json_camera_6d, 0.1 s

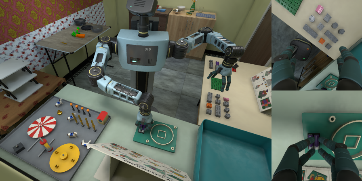R 49 213 856, -1 72 69, 96 20 -19, 7, tips 19 -11 131, 19 12 131, -19 11 131, -19 -12 131. L 532 -50 927, -2 73 69, 29 66 -69, 112, tips 19 66 131, 19 -66 131, -19 -66 131, -19 66 131. Base. Camera 1575, 1 -73 -69
{"right": {"position": [0.049, 0.213, 0.856], "rotation": [0.275, -0.661, 0.698, 0.961, 0.197, -0.193], "gripper": 0.007, "thumb": [0.019, -0.011, 0.131], "index": [0.019, 0.012, 0.131], "middle": [-0.019, 0.011, 0.131], "ring": [-0.019, -0.012, 0.131]}, "left": {"position": [0.532, -0.050, 0.927], "rotation": [0.958, -0.186, 0.219, 0.286, 0.661, -0.694], "gripper": 0.112, "thumb": [0.019, 0.066, 0.131], "index": [0.019, -0.066, 0.131], "middle": [-0.019, -0.066, 0.131], "ring": [-0.019, 0.066, 0.131]}, "base": [0.000, 0.000, 0.000]}

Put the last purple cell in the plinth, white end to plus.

{"right": {"position": [0.049, 0.213, 0.856], "rotation": [0.275, -0.660, 0.699, 0.961, 0.197, -0.193], "gripper": 0.000, "thumb": [0.019, -0.007, 0.131], "index": [0.019, 0.008, 0.131], "middle": [-0.019, 0.006, 0.131], "ring": [-0.019, -0.008, 0.131]}, "left": {"position": [0.532, -0.050, 0.927], "rotation": [0.958, -0.186, 0.218, 0.286, 0.660, -0.694], "gripper": 0.112, "thumb": [0.019, 0.066, 0.131], "index": [0.019, -0.066, 0.131], "middle": [-0.019, -0.066, 0.131], "ring": [-0.019, 0.066, 0.131]}, "base": [0.000, 0.000, 0.000]}
